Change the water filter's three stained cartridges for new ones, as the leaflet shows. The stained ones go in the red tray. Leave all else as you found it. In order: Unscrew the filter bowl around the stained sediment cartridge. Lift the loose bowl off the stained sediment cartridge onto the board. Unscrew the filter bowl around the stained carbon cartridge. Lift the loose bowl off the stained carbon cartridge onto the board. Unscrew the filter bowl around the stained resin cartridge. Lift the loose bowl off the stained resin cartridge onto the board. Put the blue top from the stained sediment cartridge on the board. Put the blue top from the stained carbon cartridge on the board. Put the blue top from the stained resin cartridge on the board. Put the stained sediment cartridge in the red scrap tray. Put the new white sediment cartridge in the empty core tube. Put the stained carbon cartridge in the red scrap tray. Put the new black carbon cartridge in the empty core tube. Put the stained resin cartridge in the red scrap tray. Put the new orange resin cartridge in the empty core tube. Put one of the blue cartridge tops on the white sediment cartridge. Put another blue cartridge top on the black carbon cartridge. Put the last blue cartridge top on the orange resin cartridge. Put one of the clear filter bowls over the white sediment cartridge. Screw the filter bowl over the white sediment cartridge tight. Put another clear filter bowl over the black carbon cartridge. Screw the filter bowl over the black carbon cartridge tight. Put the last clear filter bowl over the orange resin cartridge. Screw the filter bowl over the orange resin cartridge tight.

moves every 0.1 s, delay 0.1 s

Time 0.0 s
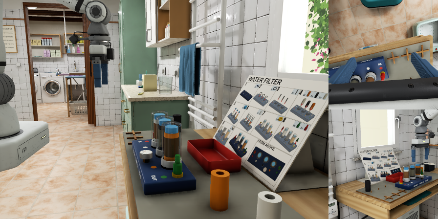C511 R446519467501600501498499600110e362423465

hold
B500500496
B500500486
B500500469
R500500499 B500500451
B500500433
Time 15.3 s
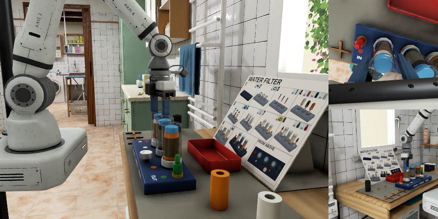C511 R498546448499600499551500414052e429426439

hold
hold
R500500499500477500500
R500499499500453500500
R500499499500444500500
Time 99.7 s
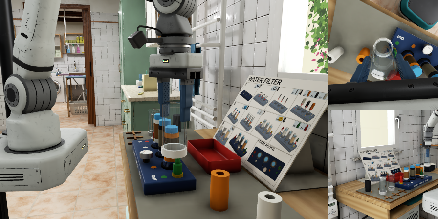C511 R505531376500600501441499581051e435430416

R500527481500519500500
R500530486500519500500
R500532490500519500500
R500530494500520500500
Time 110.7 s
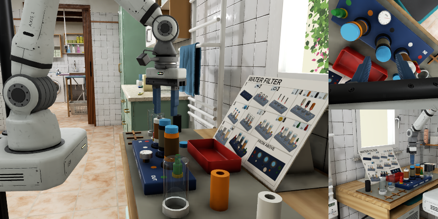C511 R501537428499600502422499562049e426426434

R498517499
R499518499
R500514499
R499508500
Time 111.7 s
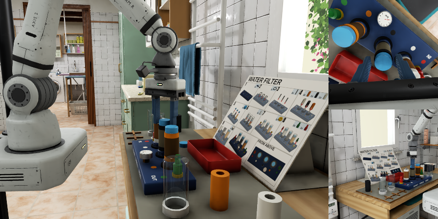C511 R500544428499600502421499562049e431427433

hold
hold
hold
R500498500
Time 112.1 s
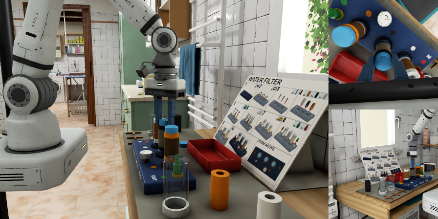C511 R500544428499600502421499562033e431427433

R500488500
R500476501
R499470500
R500472500
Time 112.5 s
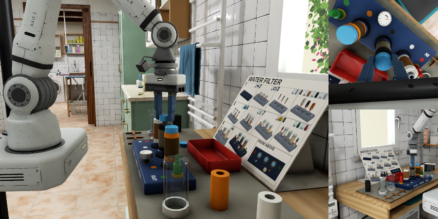C511 R500539428500600502421499562033e427426433

R501483500
R501494500
hold
hold
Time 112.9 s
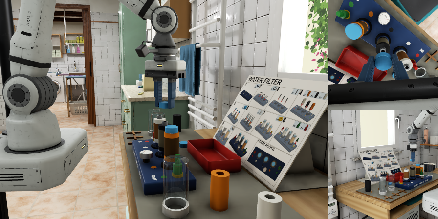C511 R500531428500600502421499562033e423425434

R506499493500501500500
R514500486500502500500
R524506476500503500500
R532513469500503499500
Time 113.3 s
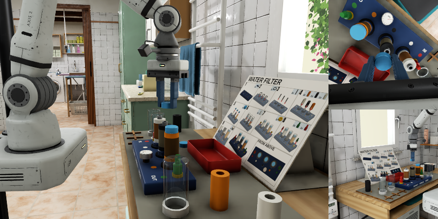C511 R503531425499600502422498563033e425425433

R536517465499504499500
R537518464499504500500
R536521466499504500500
R535526468500504499500
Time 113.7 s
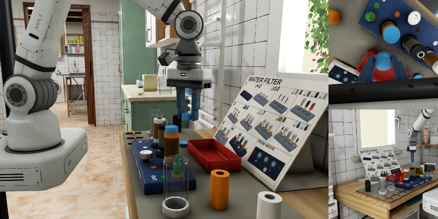C511 R519539409499600502426498568033e446433425

R532532471500504499500
R528538475500504499500
R523545480499504499500
R518548486499503499500
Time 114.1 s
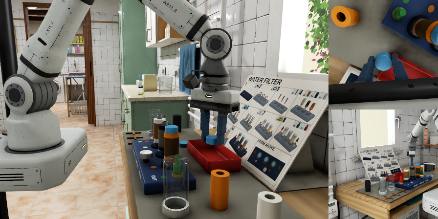C511 R532553398500600502431498572033e462444418

R511546492499503500500
R504540497
R500530500500501499500
R499520500
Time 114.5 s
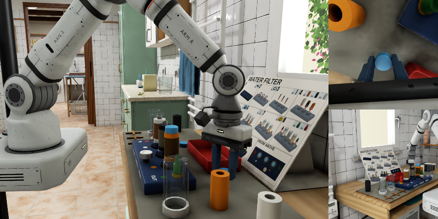C511 R536570395499600501433499574033e470452415

R499510499
hold
hold
R500503500500500500516
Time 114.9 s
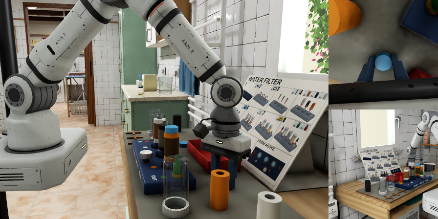C511 R536575395500600501433499575033e472454414

hold
hold
hold
hold
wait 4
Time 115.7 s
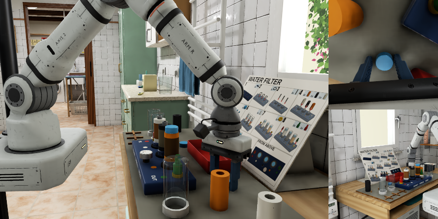C511 R537575394501600501433500574048e472454414

hold
R497497502
R497484502
R499467501
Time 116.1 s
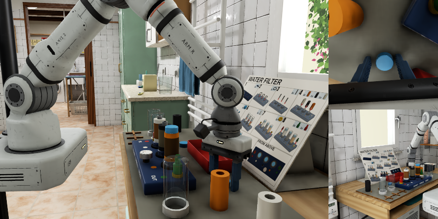C511 R536575394500600501433499574049e472454414

R498455500
R495451501
R490450503
R484452506500501501500
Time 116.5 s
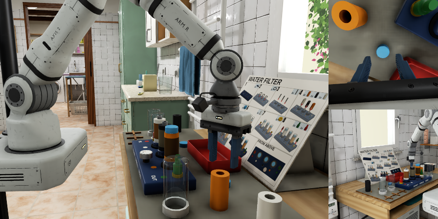C511 R534555395501600501433499575049e461443417

R478454509
R471462514
R463473518
R458483521
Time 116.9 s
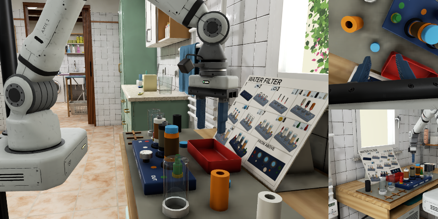C511 R524537400500600501434499575049e445433423

R456489521
R462497518
R473507512
R485510506
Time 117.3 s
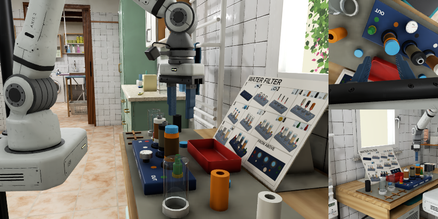C511 R508534407500600501434500575049e433428427

R494506502
hold
hold
hold
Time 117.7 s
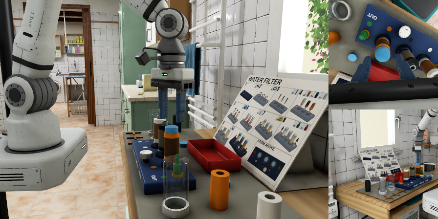C511 R504536409500600501434499575049e431427428

R500510499
R500519499
R501519499
R500513499
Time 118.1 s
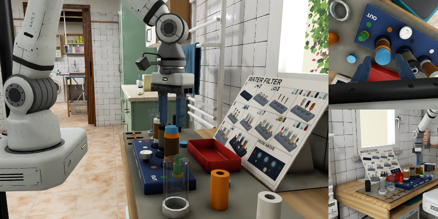C511 R504540408500600501434499575049e433428427

R499507499
hold
hold
hold
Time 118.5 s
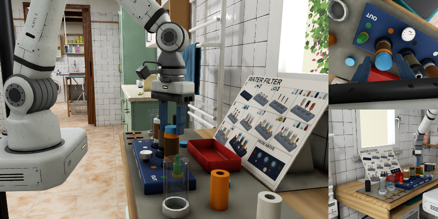C511 R504544408500600501434499575049e436429426

hold
R500500501500501500473
hold
hold
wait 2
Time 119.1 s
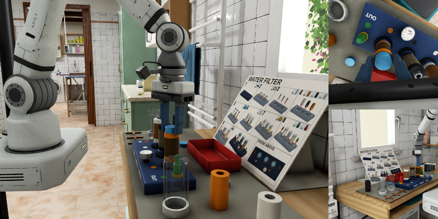C511 R504544408500600501435499576036e436429426

hold
R500498500
R500487499
R500474498
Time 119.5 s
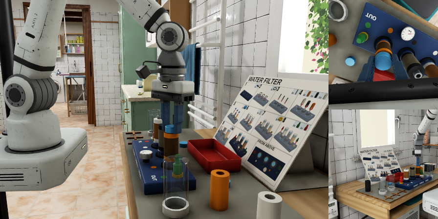C511 R504543408500600501435499576033e435429427

R500469499
R501473501
R501484501
R500494500
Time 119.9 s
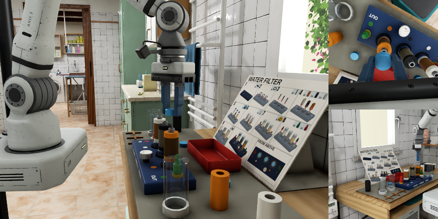C511 R505532408500600501435499576033e429427428

hold
hold
R505502496500503500500
R512506491500508500500
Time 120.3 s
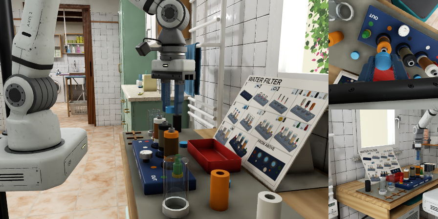C511 R505531408500600501435499576033e429426428

R521515485500513500500
R529523482500516499500
R534528481500517499500
R536530480500518500500
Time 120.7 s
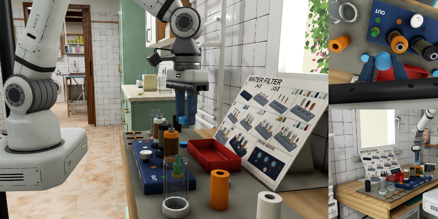C511 R515538402500600502451499587033e439430424

R535531479500518500500
R535532478499518499500
R534534477499518499500
R534536477500518499500
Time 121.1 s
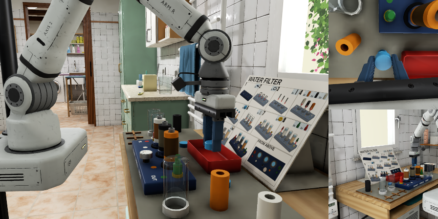C511 R530552393500600501476499597033e456440417

R534536478500518499500
R532534481499517500500
R525531486499514500500
R516528491500510499500
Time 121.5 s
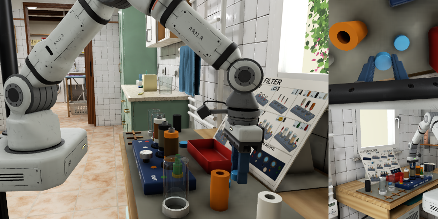C511 R544567384500600501501499600033e472455410

R507522495500505499500
R501516498
R500508499
hold
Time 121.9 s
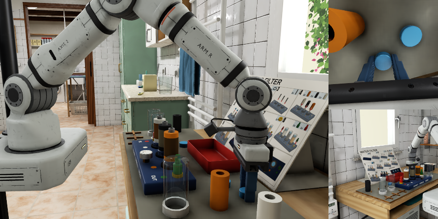C511 R547575383501600501508499600033e477463408

hold
R499504500500500500516
hold
hold
hold
